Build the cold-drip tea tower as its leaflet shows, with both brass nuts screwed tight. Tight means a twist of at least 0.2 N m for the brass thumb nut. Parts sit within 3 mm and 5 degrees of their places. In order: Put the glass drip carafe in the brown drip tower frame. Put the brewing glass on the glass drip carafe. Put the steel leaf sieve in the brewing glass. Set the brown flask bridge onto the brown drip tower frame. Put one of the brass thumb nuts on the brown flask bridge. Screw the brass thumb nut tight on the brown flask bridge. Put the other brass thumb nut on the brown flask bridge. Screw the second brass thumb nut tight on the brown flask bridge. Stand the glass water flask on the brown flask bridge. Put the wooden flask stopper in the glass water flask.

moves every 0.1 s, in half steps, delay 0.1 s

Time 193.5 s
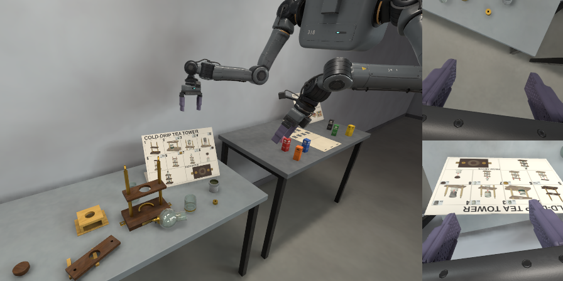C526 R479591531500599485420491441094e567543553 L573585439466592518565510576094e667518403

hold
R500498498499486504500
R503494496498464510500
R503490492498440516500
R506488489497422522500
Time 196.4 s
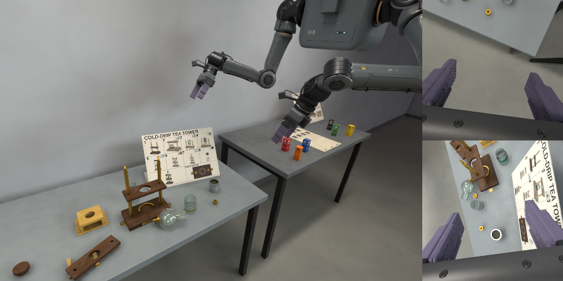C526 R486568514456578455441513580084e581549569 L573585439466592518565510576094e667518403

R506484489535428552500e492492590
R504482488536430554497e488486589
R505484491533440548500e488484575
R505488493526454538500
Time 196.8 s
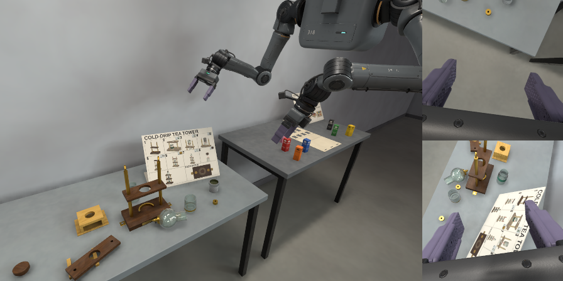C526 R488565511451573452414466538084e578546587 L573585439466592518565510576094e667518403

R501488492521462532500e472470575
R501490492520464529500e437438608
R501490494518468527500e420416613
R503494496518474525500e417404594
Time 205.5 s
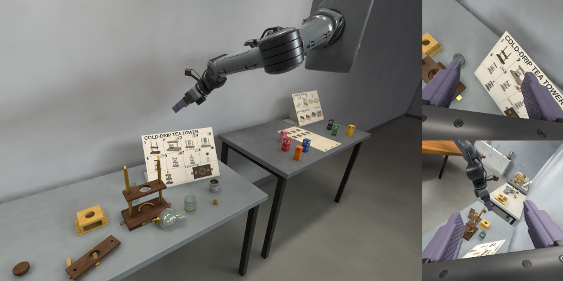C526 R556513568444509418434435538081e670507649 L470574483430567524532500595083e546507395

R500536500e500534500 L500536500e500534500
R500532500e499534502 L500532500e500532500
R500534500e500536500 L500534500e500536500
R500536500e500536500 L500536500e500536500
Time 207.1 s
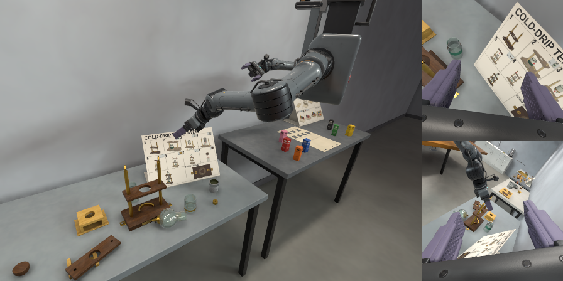C526 R556543568444509418434435538081e670539649 L470604483430567524532500595083e546539395

R500502500
hold
hold
R500502500 L500502500
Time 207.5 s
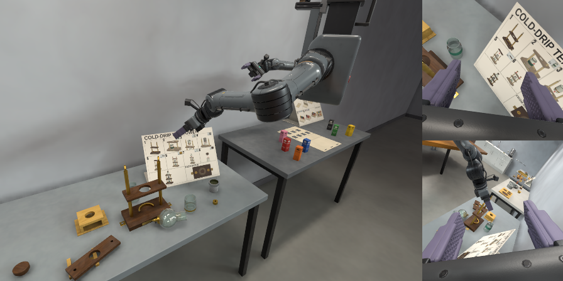C526 R556543568444509418434435538081e670539649 L470604483430567524532500595083e546539395

R500508500e500508500 L500508500e500508500
R500518500e500518500 L500518500e500518500
R500526500e500528500 L500528500e500528500
R500534500e500536500 L500536500e500536500
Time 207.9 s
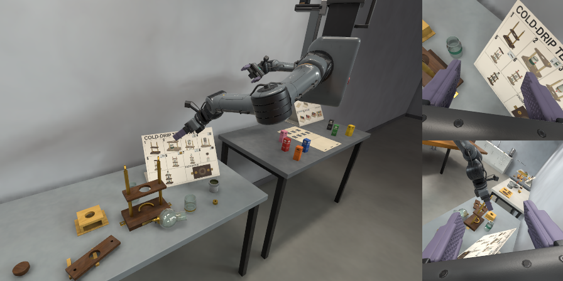C526 R556547568444509418434435538081e670542649 L470608483430567524532500595083e546542395

R500544500e500542500 L500544500e501542498
R500552500e500544500 L500552500e502546501
R500548500e500542500 L500546500e500542500
R500544500e500542500 L500542500e500542500
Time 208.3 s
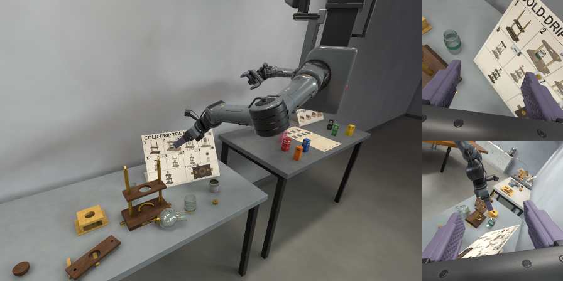C526 R556557568444509418434435538081e670552649 L470618483430567524532500595083e546552395

R500542500e500542500 L500542500e501542498
R500542500e500542500 L501542498e501540498
R500542500e500542500 L500540500e500540500
R500538500e500540500 L500538500e500540500
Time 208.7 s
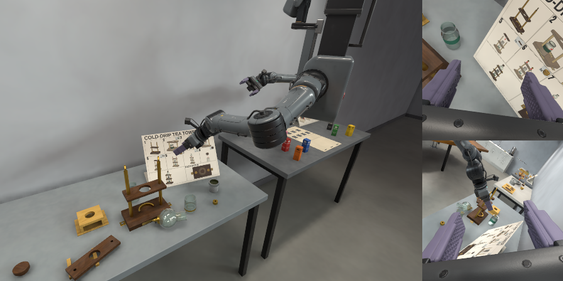C526 R556567568444509418434435538081e670561649 L470628483430567524532500595083e546561395

R500538500e500540500 L500540500e500540500
R500542500e500540500 L500542500e500542500
R500544500e500542500 L500542500e500542500
R500542500e500542500 L500542500e500542500
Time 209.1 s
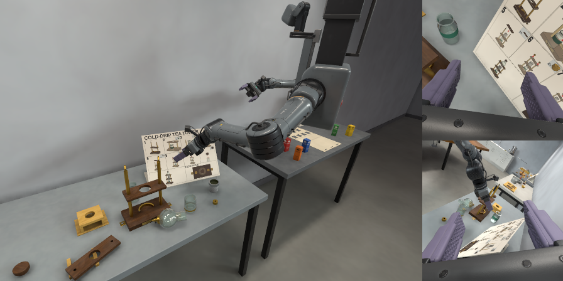C526 R556576568444509418434435538081e670570649 L470637483430567524532500595083e546571395

R500540500e500542500 L500542500e500542500
R500538500e500540500 L500540500e500540500
R500538500e500540500 L500538500e500538500
R500540500e500538500 L500538500e500538500
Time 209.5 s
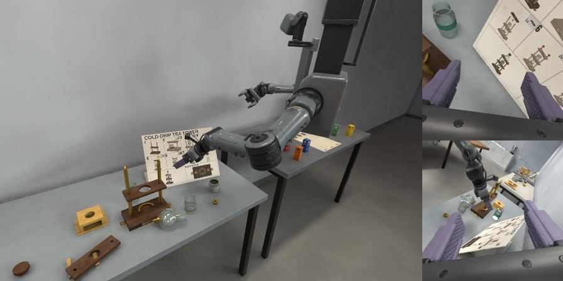C526 R556585568444509418434435538081e670579649 L470646483430567524532500595083e546580395

R500540500e500538500 L500538500e500538500
R500538500e500538500 L500538500e500538500
R500538500e500538500 L500538500e500538500
R500534500e500538500 L500534500e500536500
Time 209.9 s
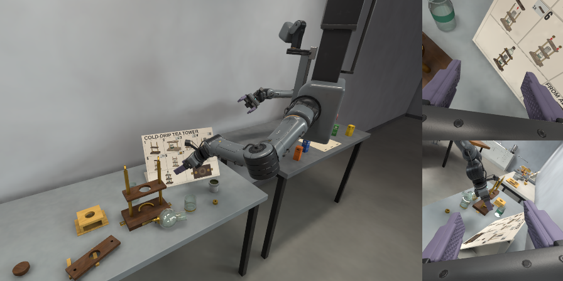C526 R556593568444509418434435538081e670586649 L470653483430567524532500595083e546586395

R500526500e499534502 L500526500e500532500
R500516500e499524502 L500516500e498522499
R500506500
hold
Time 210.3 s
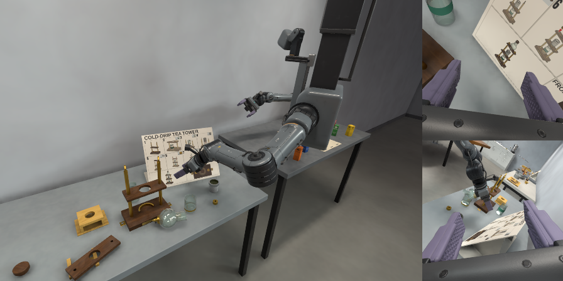C526 R556598568444509418434435538081e670593649 L470658483430567524532500595083e546593395

hold
hold
L500502500
E502500
E516496
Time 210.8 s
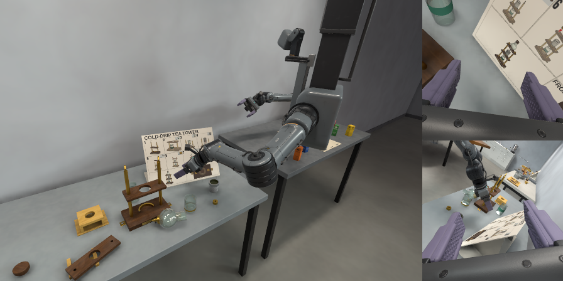C526 R556597568444509418434435538081e670593649 L470658483430567524532500595083e546593395

E540491
E571484
E600478
E626472
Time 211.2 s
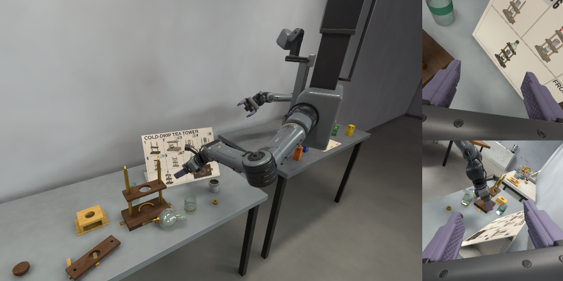C526 R556597568444509418434435538081e670593649 L470658483430567524532500595083e546593395

E644468
E655465
E657465
E650466
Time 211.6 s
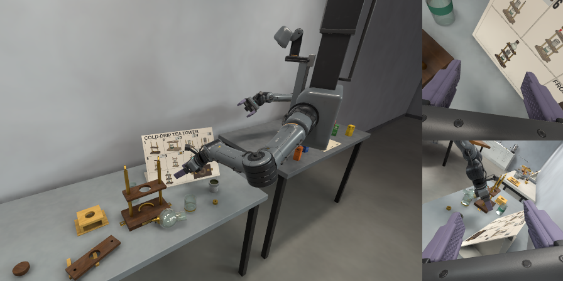C526 R556597568444509418434435538081e670593649 L470658483430567524532500595083e546593395

E634470
E611475
E582482
E549489
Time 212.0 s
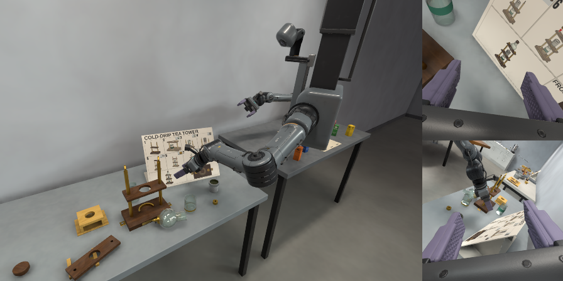C526 R556597568444509418434435538081e670593649 L470658483430567524532500595083e546593395

hold
hold
hold
hold
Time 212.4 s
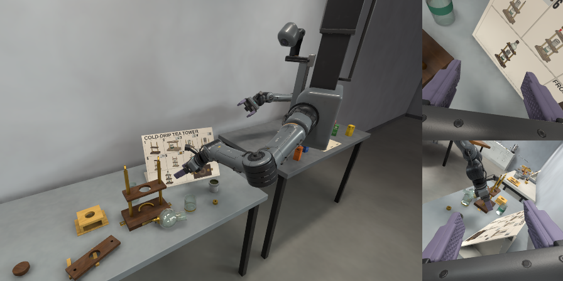C526 R556598568444509418434435538081e670593649 L470658483430567524532500595083e546593395

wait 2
L477496500500490500500
L452490499500480500500
L429486502500474500500
L414482501499468502500
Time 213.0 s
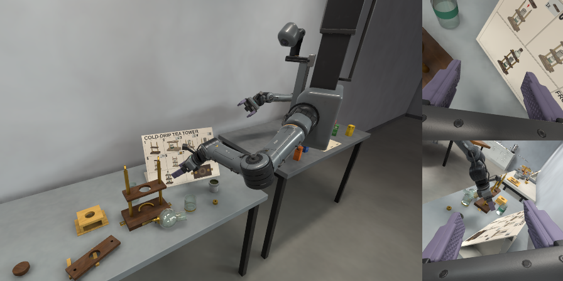C526 R556598568444509418434435538081e670593649 L462657483428567517523500597083e542601401

L408480499499464502500
L409482497498464503500
L411484494499464506500
L415490487499462506500
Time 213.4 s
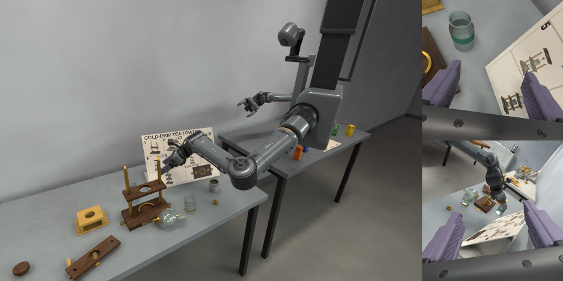C526 R556597568444509418434435538081e670593649 L442653482425566497496501600083e533611418

L425504470499462506500
L436520455499466509500
L456542441499474509500
L472562437499480506500
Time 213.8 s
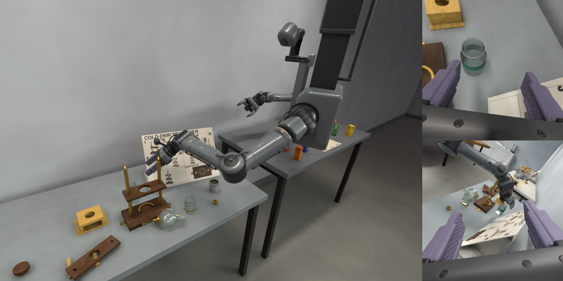C526 R556597568444509418434435538081e670593649 L428654477425563478473500596083e529612426

L481562454498488503500
L484548476
L491526492
hold
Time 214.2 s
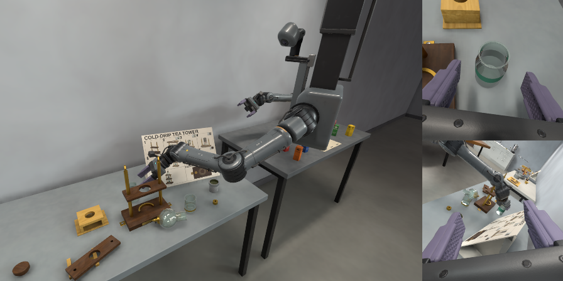C526 R556598568444509418434435538081e670593649 L422667467426560470463500593083e528612427

hold
hold
L489516496502500501500
L477534491
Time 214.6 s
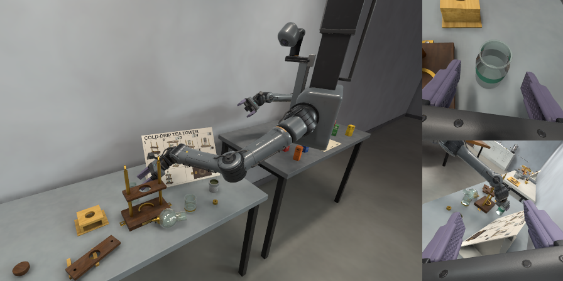C526 R556598568444509418434435538081e670593649 L422668467426560471463500593083e528612427

L471546490
L469550489
L473544491
L479534492500500500460
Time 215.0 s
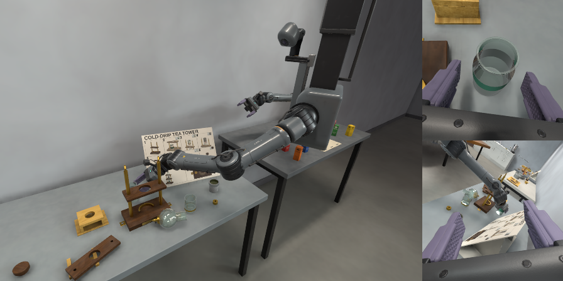C526 R556598568444509418434435538081e670593649 L415678465426560471463500593083e526614434

L487520495500500500460
L494508499500500500460
hold
L500502500
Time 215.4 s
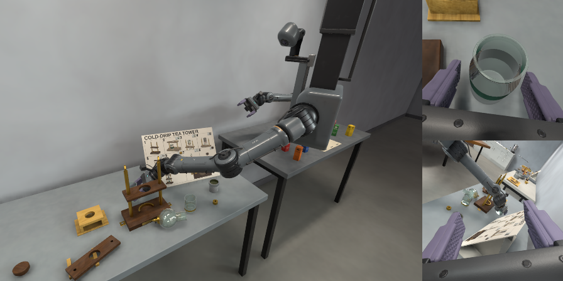C526 R556598568444509418434435538081e670593649 L413681464426560471463500593082e526615437

L501500498500500500460
L500500500500500500460
L500500500500500500490
L500500500500500500490
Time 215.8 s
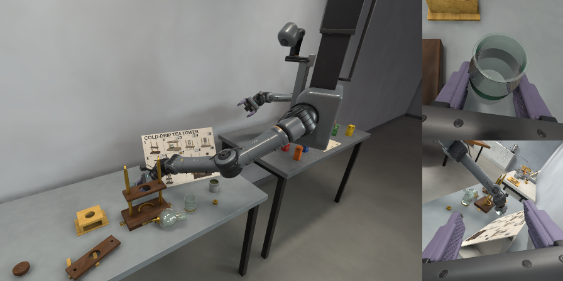C526 R556598568444509418434435538081e670593649 L413682464426560471463500593057e526615437

L500500500500500500490
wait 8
L500474500
L501446498
L504420498500502500500
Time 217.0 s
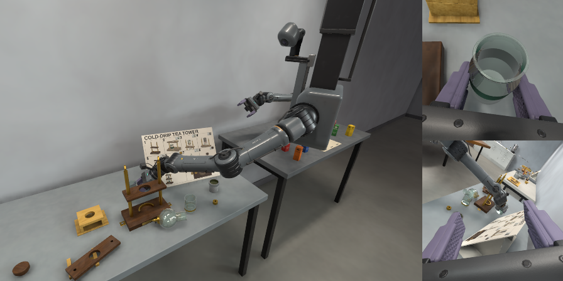C526 R556598568444509418434435538081e670593649 L413676464426560471463500593057e526613434

L510406499500504500500
L519400499501508498500
L528400500500510496500
L531400499500512496500
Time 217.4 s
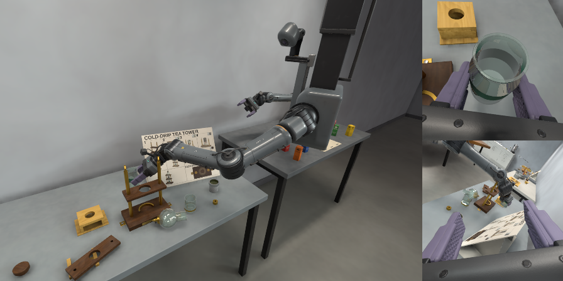C526 R556598568444509418434435538081e670593649 L417655464425561475469500595057e527607424

L531400499500512496500
L532400500500512496500
L532400500500512496500
L531400499499512497500
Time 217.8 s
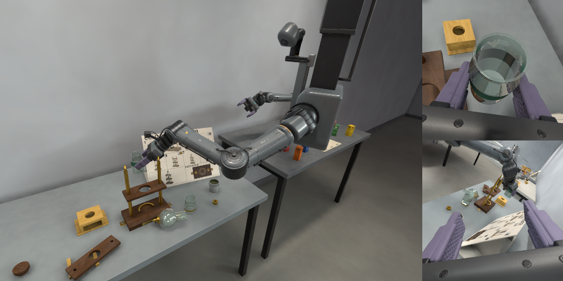C526 R556598568444509418434435538081e670593649 L425632464424563483478500598057e528602418

L531404499499510497500
L525418501500508496500
L518438501500508496500
L516444505501508498500e491462495
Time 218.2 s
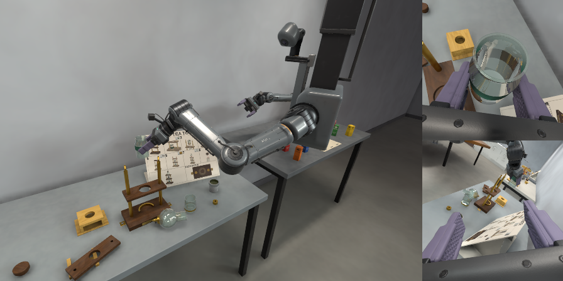C526 R556598568444509418434435538081e670593649 L430614464425565488485501599056e526598419

L520442502500508500500e498424471
L522434494499510497500e505398459
L525430489500512496500e513404459
L532426481502516497500e526418455
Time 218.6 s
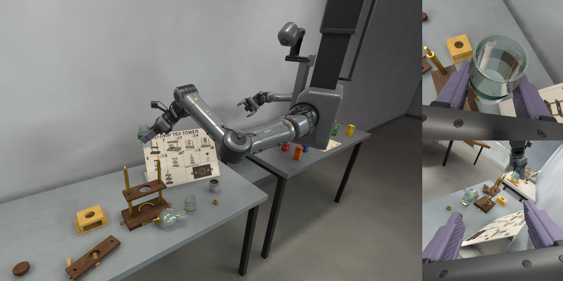C526 R556598568444509418434435538081e670593649 L435600463424565494493501600056e527579412

L540420475502520497500e538430451
L545424459500526496500e548454445
L547438444500532496500
L544462433501536498500
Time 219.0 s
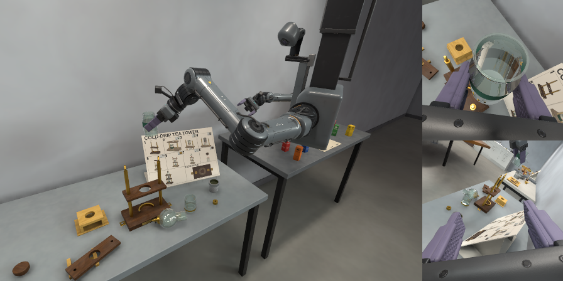C526 R556598568444509418434435538081e670593649 L445584454427567509512500599056e538569399

L539482426503538499500
L531508423502538501500
L524532424502536504500
L513558431502532504500
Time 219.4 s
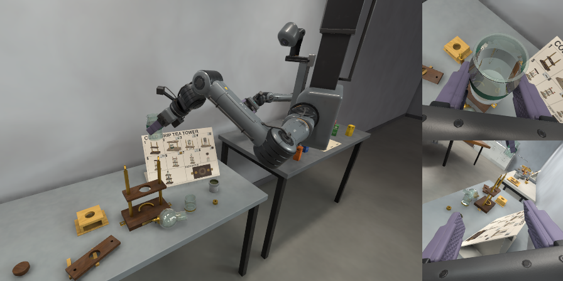C526 R556598568444509418434435538081e670593649 L452584440431567527536499593056e551571388

L502576441502528504500
L492588454502522504500
L485594463501518503500
L482596471501516503500e505508499
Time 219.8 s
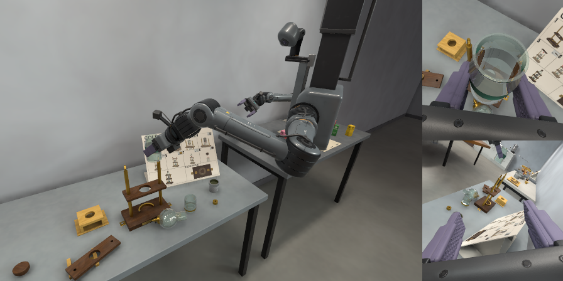C526 R556598568444509418434435538081e670593649 L451605427437565543556499583056e566572381

L480598474501512503500e497508501
L479598476502510504500e491508504
L479600476501512503500
L478598478501512503500
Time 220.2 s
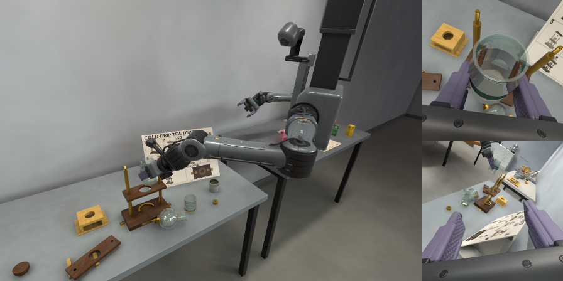C526 R556598568444509418434435538081e670593649 L447624422440563549563499578056e565574381

L478600478501512503500
L478600478502512504500
L479600476502510504500
L477598480501508503500
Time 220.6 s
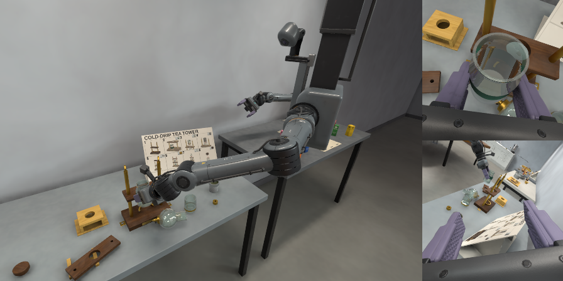C526 R556598568444509418434435538081e670593649 L442649416445561556571499570056e554577387

L477596484501508503500
L480582495501508503500
L483562506502504501500
L488538509
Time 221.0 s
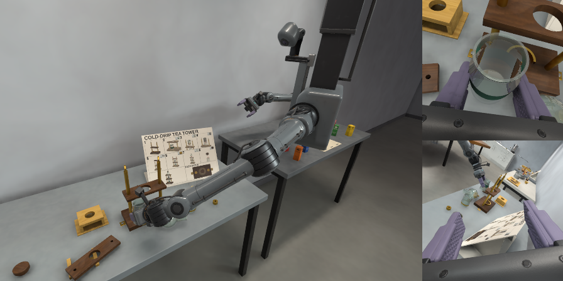C526 R556598568444509418434435538081e670593649 L438665415447560560575500566056e544583394

L497516505
hold
hold
hold
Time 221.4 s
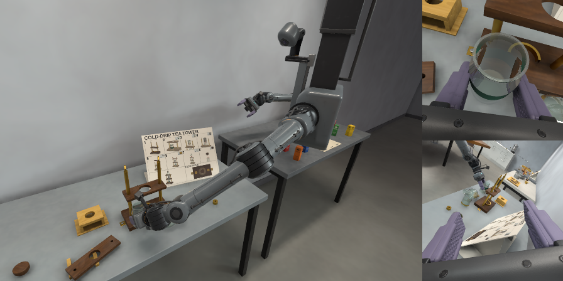C526 R556598568444509418434435538081e670593649 L437669415447560560575500566056e541587397

hold
hold
L497498501
hold
L499500502
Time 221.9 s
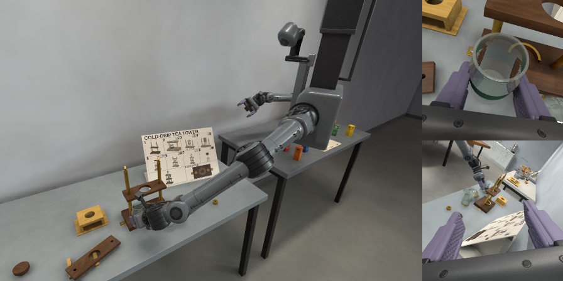C526 R556598568444509418434435538081e670593649 L437669416447560560575500566056e541587397

hold
hold
L497510517500506500500
L494522534500512500500
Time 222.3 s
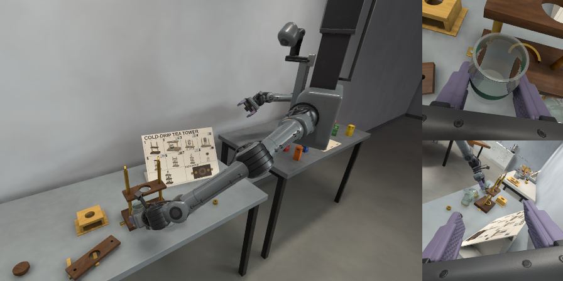C526 R556598568444509418434435538081e670593649 L437670417448560561576500565056e540588398

L494526543500514500500
L497522545499512502500
L503514539
L510506531500502500500
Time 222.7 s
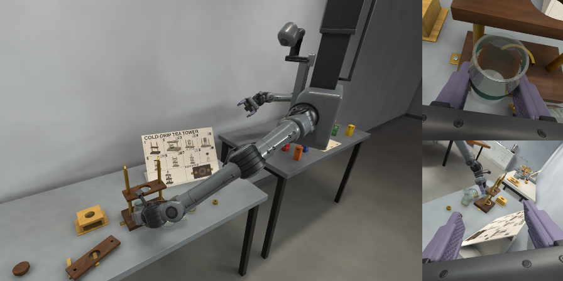C526 R556598568444509418434435538081e670593649 L436675427453560565581501559056e536591403

L513502529
L512502530
L511500529
L510500527
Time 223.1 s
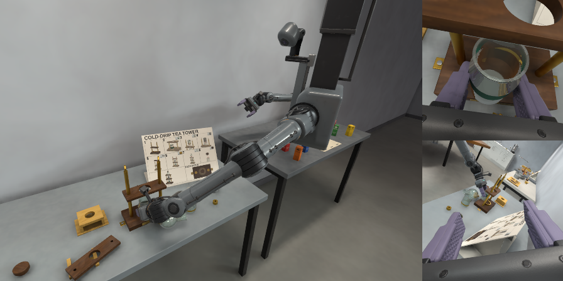C526 R556598568444509418434435538081e670593649 L439675433453560565581500558056e538588401

L504500525
L496502526
L488502528e486496515
L485502526
